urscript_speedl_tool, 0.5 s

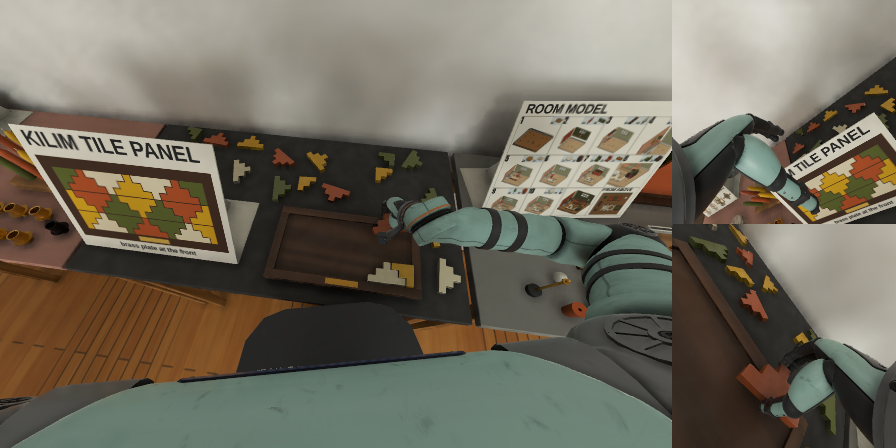R 141 512 279, -1 100 0, -11 0 99, 47, tips 13 10 105, 18 69 105, 3 70 105. L -394 111 254, 0 100 0, 8 0 -100, 81, tips 13 10 103, 18 -89 104, 3 -90 105. Base. Head -5 56. Camera 570, 1 88 47, 100 -1 0

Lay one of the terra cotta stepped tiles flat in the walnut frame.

speedl(in_tool([-0.001, -0.031, -0.002, -0.01, 0.01, 0.44]), a=5) # right
rq_move(154) # right
set_thumb([0.000, 0.000, 0.000]) # right
set_index([0.000, 0.000, 0.000]) # right
set_middle([0.000, 0.000, 0.000]) # right
speedl(in_tool([0.000, 0.000, 0.000, 0.00, 0.00, 0.00]), a=5) # left
rq_move(0) # left
set_thumb([0.000, 0.000, 0.000]) # left
set_index([0.000, 0.000, 0.000]) # left
set_middle([0.000, 0.000, 0.000]) # left
set_base([0.000, 0.000, 0.000])
set_head([0.00, 0.00])
